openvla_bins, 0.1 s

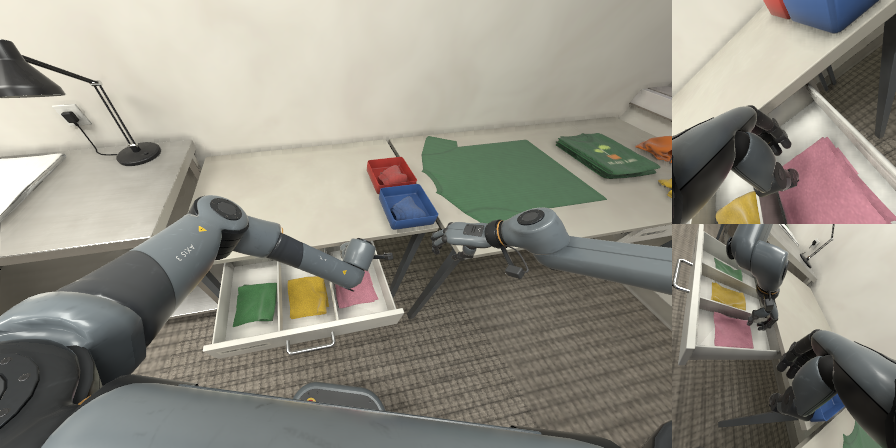R 315 81 643, 4 52 85, -85 -43 30, 32, tips 16 23 123, 26 72 125, 6 72 125, -13 40 67. L 63 146 814, 2 73 69, 20 67 -71, 30, tips 17 -23 123, 26 -70 125, 6 -70 125, -13 -40 67. Base. Head 6 50. Camera 1484, 0 -64 -77

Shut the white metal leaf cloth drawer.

128 128 128 128 128 128 86 128 128 128 128 128 128 128 128 128 128 128 128 128 127 126 130 127 129 81 128 128 128 128 128 128 128 128 128 128 128 128 128 128 128 128 128
